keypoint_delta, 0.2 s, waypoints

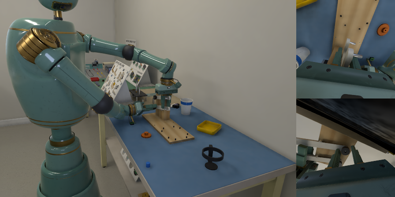R 39 419 1160, 92 0 39, -31 61 73, 34. L 101 375 1063, -1 100 0, -92 -1 -38, 22. Base. Camera 486, 1 30 95, 100 -2 0

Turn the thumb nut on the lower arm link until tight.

R501500500484480537516522463 L499504501502501500502501500 B500500500
